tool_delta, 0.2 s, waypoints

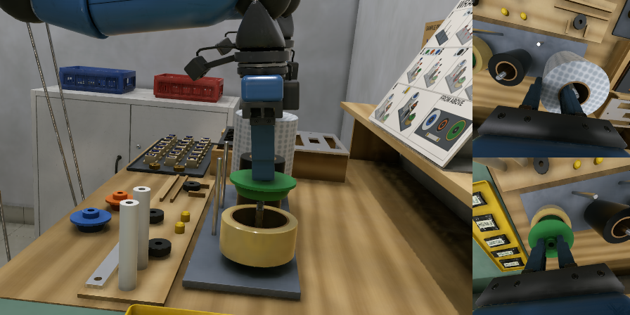R 49 152 576, 10 99 0, 7 0 100, 25. L 65 131 811, 0 100 3, 7 -3 100, 37. Base. Camera 303, 2 24 97, 100 -8 0

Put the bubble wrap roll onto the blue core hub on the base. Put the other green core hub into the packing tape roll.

R500500500501499500475 L500499504500500500491 B500500500
